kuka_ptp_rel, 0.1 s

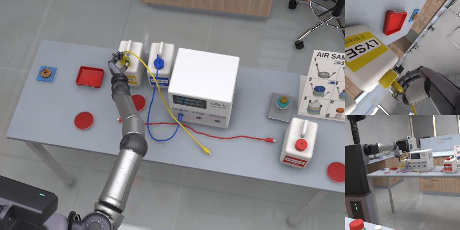R joints 94 26 50 54 -27 21 -116, 784 -198 1038, 85 -49 -21, 49 87 -4, 14, tips 13 26 104, 18 55 105, 3 52 105, -11 49 102. Torso joints 845. Base. Camera -174 -448 2538, 42 4 -91, -3 -100 -6

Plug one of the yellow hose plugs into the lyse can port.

PTP_REL {A1 -0.03, A2 -0.01, A3 0.03, A4 -0.06, A5 -0.05, A6 -0.03, A7 0.04}
GRIP(10.5)
SET_middle({middle_x 1.0, middle_y 4.4, middle_z 0.2})
SET_ring({ring_x 0.0, ring_y -1.4, ring_z 0.0})
